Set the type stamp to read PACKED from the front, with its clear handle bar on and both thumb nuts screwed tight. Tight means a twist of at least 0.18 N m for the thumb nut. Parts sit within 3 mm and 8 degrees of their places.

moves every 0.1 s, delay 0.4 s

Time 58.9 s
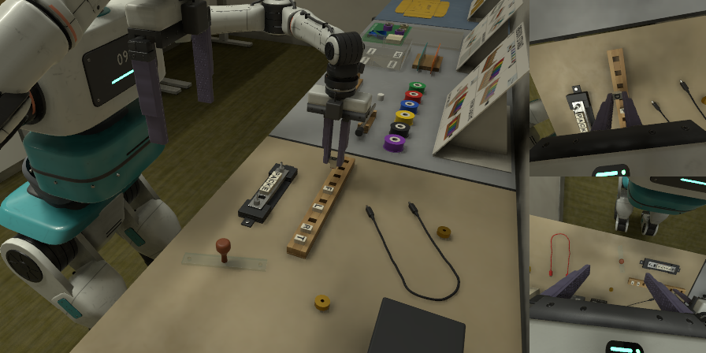C535 R472574392500600500535500594128e435540336 L542637460501600499591499458022e511571528

L475501489
L475499489
L475499488
L475500488
L474500489
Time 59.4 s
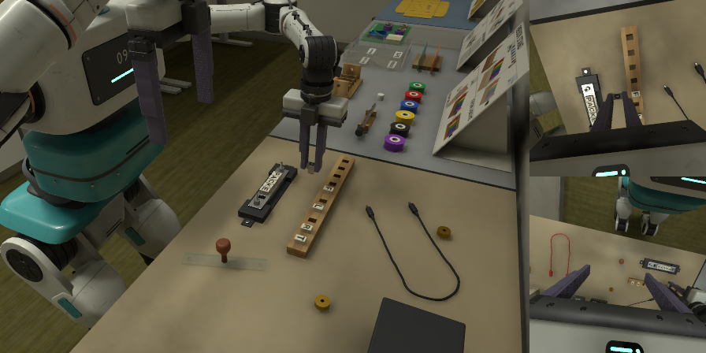C535 R472574392500600500535500594128e435540336 L527636453501600501591499459022e511570526

L474500490
Re500500501 L474501489e502497489
L475500489
L477499489
L481504490
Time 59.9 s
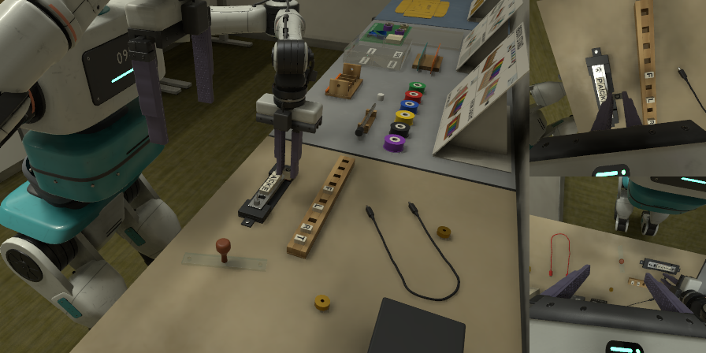C535 R472574392500600500535500594128e435540336 L513636447501600500591499459022e512570522

L486510493
L492512497
L498511499
L500509500
L500506500
